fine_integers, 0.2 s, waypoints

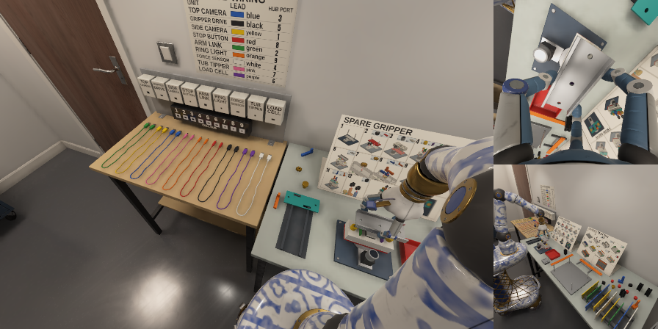R 391 -105 934, -1 0 -100, 100 -3 -1, 76, tips 0 -39 147, 41 27 146, -42 27 146. Base. Camera 14 177 1477, 63 22 -75, 33 -94 0
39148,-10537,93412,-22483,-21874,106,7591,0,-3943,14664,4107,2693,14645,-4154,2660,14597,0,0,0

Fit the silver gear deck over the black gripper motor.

38960,-10494,92891,-22369,-22147,-266,6155,0,-3543,14664,4007,1693,14645,-3854,1760,14697,4,8,0
